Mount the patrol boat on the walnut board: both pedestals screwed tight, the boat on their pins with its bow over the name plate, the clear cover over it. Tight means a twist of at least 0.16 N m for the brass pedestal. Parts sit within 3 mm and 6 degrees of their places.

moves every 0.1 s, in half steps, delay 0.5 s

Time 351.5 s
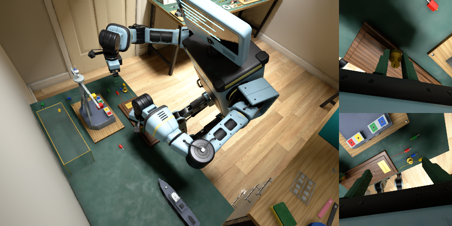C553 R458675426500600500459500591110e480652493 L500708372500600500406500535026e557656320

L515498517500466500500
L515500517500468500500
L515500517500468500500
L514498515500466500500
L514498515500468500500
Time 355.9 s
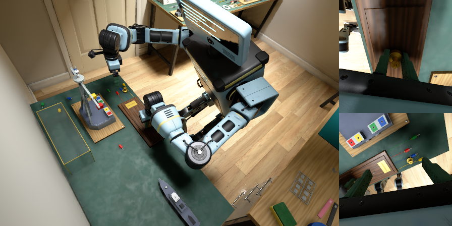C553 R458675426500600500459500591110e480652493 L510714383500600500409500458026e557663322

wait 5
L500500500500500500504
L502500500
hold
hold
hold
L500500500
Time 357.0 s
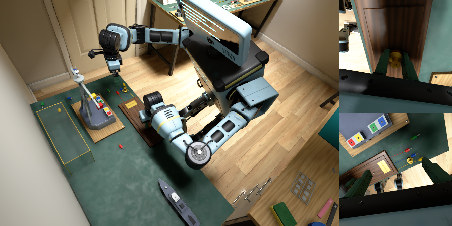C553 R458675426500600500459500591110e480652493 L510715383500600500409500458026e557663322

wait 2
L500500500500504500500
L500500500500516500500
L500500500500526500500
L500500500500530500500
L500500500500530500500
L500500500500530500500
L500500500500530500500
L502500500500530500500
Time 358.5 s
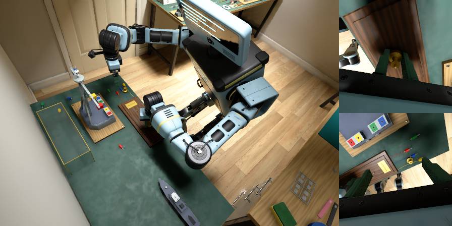C553 R458675426500600500459500591110e480652493 L510715383500600500400500491027e557662322

L502500500500530500500
L502500500500530500500
L500500500500530500500
L500500500500530500500
L500500500500530500500
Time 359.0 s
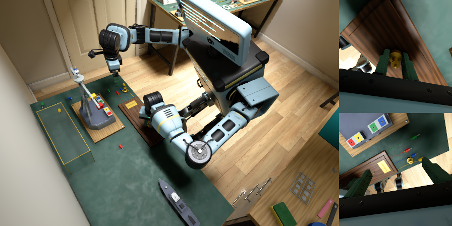C553 R458675426500600500459500591110e480652493 L510715383500600500402500520027e557661322

L500500500500526500500
L500500500500516500500
hold
hold
L502500500500508500500
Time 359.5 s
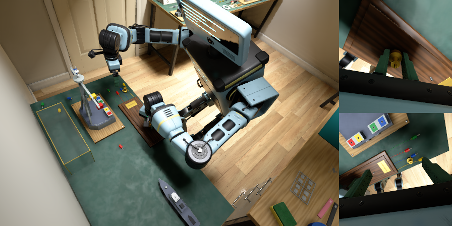C553 R458675426500600500459500591110e480652493 L510715383500600500411500545027e557660322

L502500500500534500500
L500500500500560500500
L500500500500568500500
L500500500500570500500
L500500500500570500500
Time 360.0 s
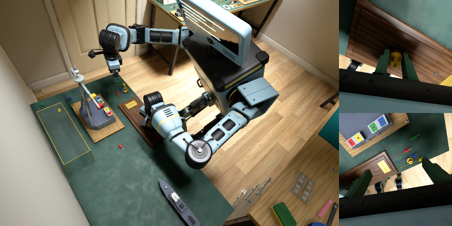C553 R458675426500600500459500591110e480652493 L510715383500600500419500558027e557660322

L500500498500568500500
L502500498500568500500
L502500500500570500500
L500500500500570500500
L500500500500568500500
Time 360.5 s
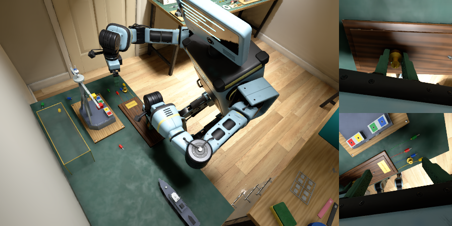C553 R458675426500600500459500591110e480652493 L510715383500600500452500587027e557658321

L500500500500548500500
L500500500500520500500
hold
hold
L500500500500500500515
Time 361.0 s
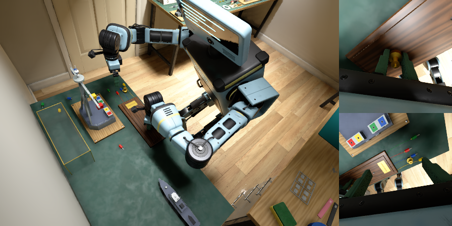C553 R458675426500600500459500591110e480652493 L510715383500600500523500597027e556656321

hold
hold
hold
hold
hold
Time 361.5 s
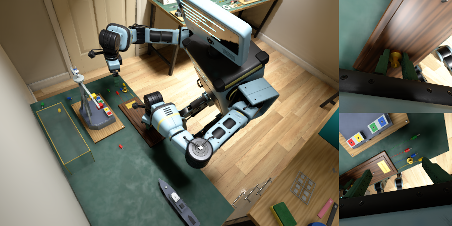C553 R458675426500600500459500591110e480652493 L510715383500600500543500590027e556656321

L500500500500488500500
L500500500500450500500
L500500500500416500500
L500500498500404500500
L500500498500404500500
L500500500500402500500
L502500500500400500500
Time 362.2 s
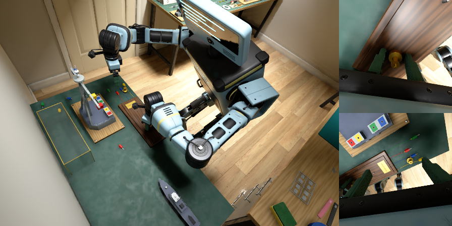C553 R458675426500600500459500591110e480652493 L510715383500600500540500592042e556656321

L502500500500402500500
L500500500500404500500
L500502500500402500500
L498500500500402500500
L498500500500402500500
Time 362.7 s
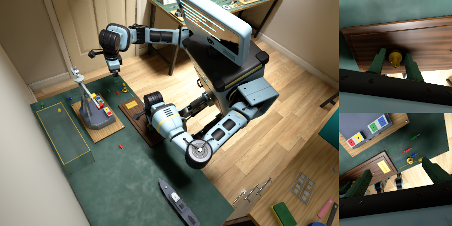C553 R458675426500600500459500591110e480652493 L510715383500600500455500590042e557659321

L500500500500402500500
L502500500500402500500
L502500500500402500500
L500502502500402500500
L498500502500404500500
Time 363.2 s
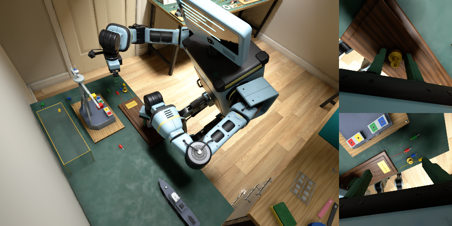C553 R458675426500600500459500591110e480652493 L510715383500600500402500517042e557663322

L500500500500420500500
L500500500500458500500
hold
L500500500
hold
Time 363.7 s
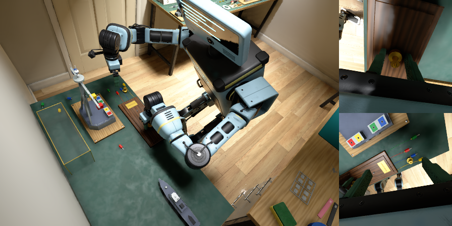C553 R458675426500600500459500591110e480652493 L510715383500600500428500431042e558668323

hold
L500500500500500500494
hold
L500500500500500500494
hold
L500500500500500500494
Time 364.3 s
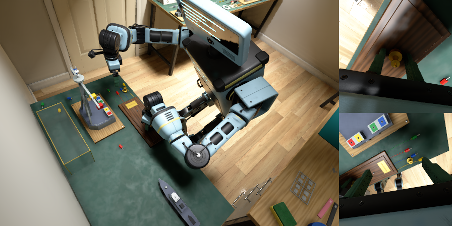C553 R458675426500600500459500591110e480652493 L510715383500600500457501410042e559670324

hold
L500500500500500500494
hold
hold
hold
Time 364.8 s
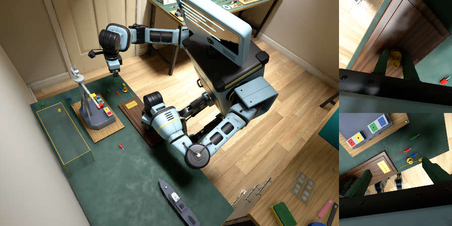C553 R458675426500600500459500591110e480652493 L510715383500600501457501410027e559670324

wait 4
L500500500500516500500
L500500500500546500500
L500500500500570500500
L500500500500578500500
L500500498500578500500
L500500498500578502500
L500500498500578502500
L500500500500578500500
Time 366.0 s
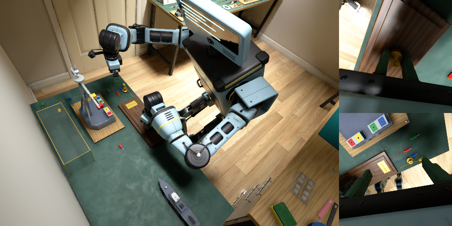C553 R458675426500600500459500591110e480652493 L510715383501600500443501418027e558669323

L500500500500578500500
L500500500500578500500
L500500500500578500500
L500500500500580500500
L500500500500580500500
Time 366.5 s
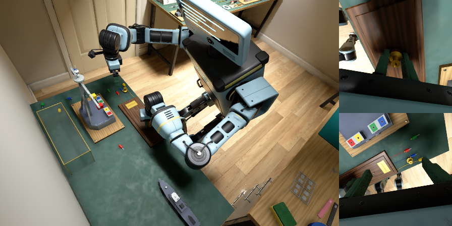C553 R458675426500600500459500591110e480652493 L510715383500600500402500478027e558666322

L500500500500578500500
L500500500500578500500
L500500500500578500500
L500500500500578500500
L500500500500578500500
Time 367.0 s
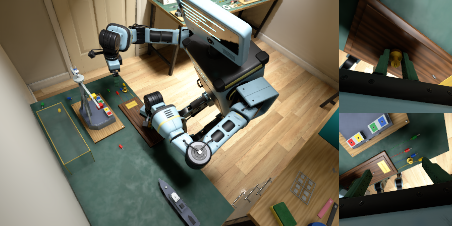C553 R458675426500600500459500591110e480652493 L511715383500600500418500557027e557663322

L500500500500578500500
L498500500500578500500
L498500500500578500500
L500500500500562500500
L500500500500532500500
